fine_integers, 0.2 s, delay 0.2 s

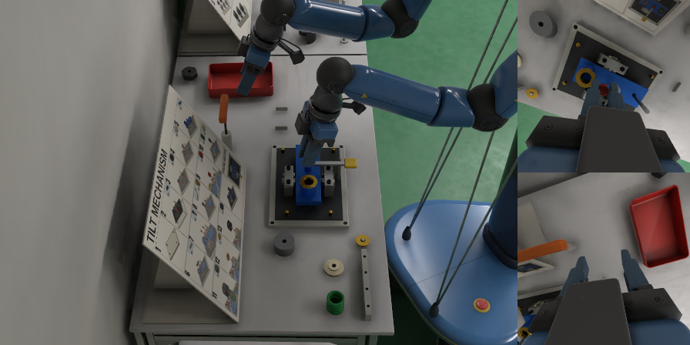R 606 -288 135, 32 -18 -93, -51 -86 0, 56. L 575 -13 117, 24 -5 -97, -18 -98 0, 17. Base. Camera 1071 986 1286, -24 -63 -74, -92 40 -4
60582,-28753,13487,28916,-7872,5516,5631,57469,-1318,11729,30807,-2769,3885,1679,0,0,0

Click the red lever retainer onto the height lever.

63026,-36954,13560,28344,-8196,6488,5631,56051,-3994,10625,30766,-2783,3852,873,-8,-9,-3
